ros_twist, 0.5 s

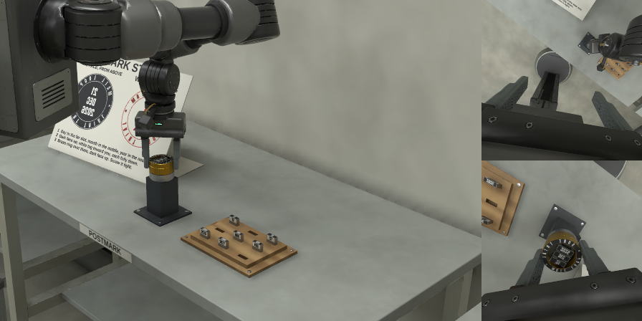R 404 -205 132, 0 0 -100, -33 95 0, 58. L 313 -50 510, 0 0 -100, 0 -100 0, 110. Camera -1116 -1026 890, 85 35 -40, 38 -92 1

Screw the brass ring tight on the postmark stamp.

right_twist: {linear: {x: 0.000, y: 0.000, z: 0.002}, angular: {x: 0.00, y: 0.00, z: 0.00}}
right_gripper: {position: 0.069}
left_twist: {linear: {x: 0.000, y: 0.000, z: 0.000}, angular: {x: 0.00, y: 0.00, z: 0.00}}
left_gripper: {position: 0.110}
